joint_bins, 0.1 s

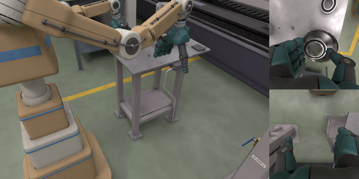R joints 56 5 58 10 -109 -76, 659 -142 914, 0 0 -100, 0 100 0, 156, tips 0 -96 181, 43 93 184, 14 93 184, -14 93 184, -43 93 184. L joints 35 29 59 28 -83 -5, 650 430 792, 22 0 -98, -98 0 -22, 78, tips 0 56 179, 43 -48 183, 14 -48 183, -14 -48 183, -43 -48 183. Torso joints 540. Camera 72 -784 1406, 38 67 -63, 87 -49 1

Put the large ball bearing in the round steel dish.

128 128 128 128 128 128 255 128 128 128 128 128 128 128 128 128 128 128 128 128 128 128 129 127 124 127 131 127 104 128 128 128 128 128 128 128 128 128 128 128 128 128 128 128 128
